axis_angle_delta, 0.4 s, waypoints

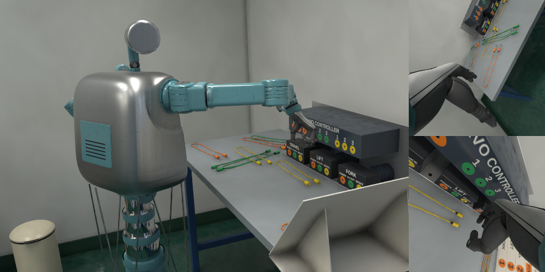R 487 -451 155, -40 0 -92, 56 -79 -24, 12, tips 17 28 107, 17 66 108, 6 44 74. L 438 382 262, 18 17 -97, -68 73 0, 96, tips 15 12 123, 21 -106 124, 4 -106 125. Base. Camera -920 -1196 653, 72 64 -26, 65 -76 -7

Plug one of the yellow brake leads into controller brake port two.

right position: -1.0 -3.1 -11.9; rotation: -0.62 -0.07 0.78 28.3; gripper: 1.2; thumb: 0.0 0.0 0.0; index: 0.0 0.0 0.0; middle: 0.0 0.0 0.0
left position: 0.0 0.0 0.0
base: 0.0 0.0 0.0
